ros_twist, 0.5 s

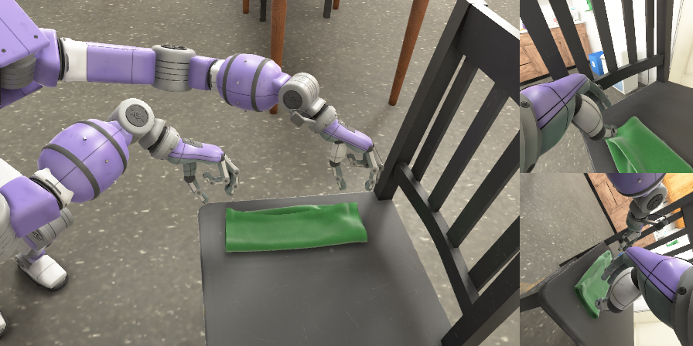R 554 314 553, 42 -10 -90, 54 83 16, 36, tips 15 22 124, 24 73 125, 7 73 125, -10 40 66. L 767 512 552, 37 -28 -89, -85 -48 -20, 37, tips 15 -21 124, 24 -73 125, 6 -73 125, -10 -40 66. Camera 980 -135 1221, -41 58 -70, 80 60 2

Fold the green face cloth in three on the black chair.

right_twist: {linear: {x: 0.017, y: -0.057, z: 0.104}, angular: {x: 0.15, y: 0.39, z: -0.23}}
right_gripper: {position: 0.041}
right_thumb: {thumb_x: 0.000, thumb_y: 0.000, thumb_z: 0.000}
right_index: {index_x: 0.000, index_y: 0.000, index_z: 0.000}
right_middle: {middle_x: 0.000, middle_y: 0.000, middle_z: 0.000}
right_ring: {ring_x: 0.000, ring_y: 0.000, ring_z: 0.000}
left_twist: {linear: {x: -0.074, y: -0.029, z: 0.104}, angular: {x: 0.23, y: 0.39, z: 0.22}}
left_gripper: {position: 0.041}
left_thumb: {thumb_x: 0.000, thumb_y: 0.000, thumb_z: 0.000}
left_index: {index_x: 0.000, index_y: 0.000, index_z: 0.000}
left_middle: {middle_x: 0.000, middle_y: 0.000, middle_z: 0.000}
left_ring: {ring_x: 0.000, ring_y: 0.000, ring_z: 0.000}
